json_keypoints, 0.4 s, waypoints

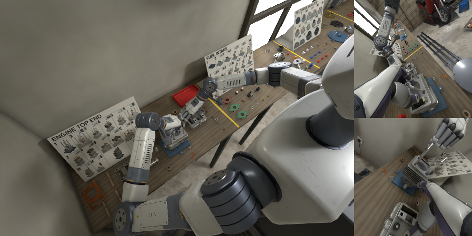R 485 -48 92, 0 0 -100, -2 100 0, 96, tips 14 -28 114, 21 121 115, 4 122 115, -13 123 112, -28 118 91. L 419 133 199, 0 0 -100, -4 100 0, 14, tips 15 -26 124, 15 -67 125, 7 -44 73, -9 -41 66, -21 -39 60. Base. Camera 88 344 950, 44 -31 -84, -58 -82 0
{"right": {"points": [485.1, -48.2, 212.4, 486.3, -106.3, 92.5, 484.3, 9.6, 92.3], "thumb": [14.3, -27.6, 113.8], "index": [21.4, 120.9, 114.5], "middle": [4.4, 121.8, 115.2], "ring": [-12.9, 122.5, 112.1], "little": [-28.4, 118.2, 91.3]}, "left": {"points": [418.8, 132.9, 319.4, 418.1, 149.7, 199.4, 419.5, 115.4, 199.5], "thumb": [15.4, -26.3, 124.4], "index": [15.2, -67.5, 125.4], "middle": [6.6, -43.8, 73.4], "ring": [-9.5, -40.6, 65.6], "little": [-21.5, -38.7, 59.8]}, "base": [0.0, 0.0, 0.000]}

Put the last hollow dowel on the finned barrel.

{"right": {"points": [476.8, -38.0, 211.3, 478.0, -96.2, 91.4, 476.0, 19.8, 91.2], "thumb": [14.7, -27.7, 113.7], "index": [21.5, 120.7, 113.8], "middle": [4.4, 121.7, 115.2], "ring": [-13.0, 122.5, 112.1], "little": [-29.0, 118.3, 91.4]}, "left": {"points": [418.0, 136.9, 364.5, 415.0, 153.3, 244.4, 421.1, 119.8, 244.5], "thumb": [15.3, -26.5, 124.3], "index": [15.0, -67.1, 125.4], "middle": [6.6, -43.9, 73.4], "ring": [-9.5, -40.7, 65.6], "little": [-21.3, -38.6, 59.3]}, "base": [0.0, -0.2, 0.000]}
